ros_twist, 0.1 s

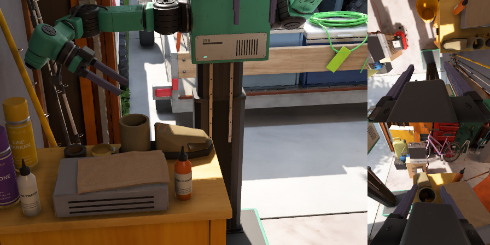R 385 -348 1133, 17 82 -54, 98 -21 0, 60. L 391 8 1303, 0 0 -100, 0 -100 0, 80. Camera 1693 -286 1695, -88 7 -46, 9 100 -2

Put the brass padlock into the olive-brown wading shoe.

finished: true
